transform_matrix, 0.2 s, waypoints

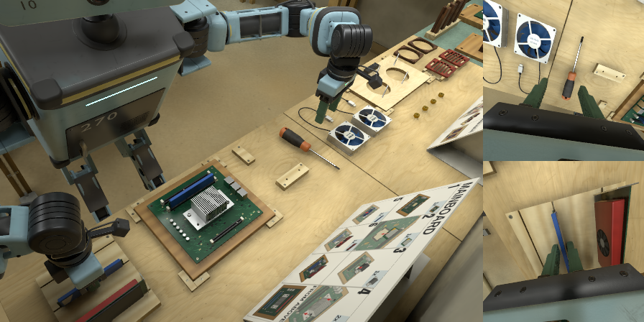R 417 -246 43, 0 0 -100, 100 1 0, 16. L 435 428 132, 0 0 -100, 14 -99 0, 59. Base. Camera 779 -249 721, -45 49 -75, 66 74 8
right matrix: -0.011 1.000 0.003 0.417 1.000 0.011 -0.001 -0.246 -0.001 0.003 -1.000 0.043; gripper: 0.016
left matrix: 0.990 0.138 0.000 0.435 0.138 -0.990 0.000 0.428 0.000 0.000 -1.000 0.132; gripper: 0.059
base: 0.000 0.000 0.000

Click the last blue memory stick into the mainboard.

right matrix: -0.011 1.000 0.002 0.417 1.000 0.011 -0.001 -0.245 -0.001 0.002 -1.000 0.043; gripper: 0.000
left matrix: 0.990 0.138 0.000 0.434 0.138 -0.990 0.000 0.428 0.000 0.000 -1.000 0.132
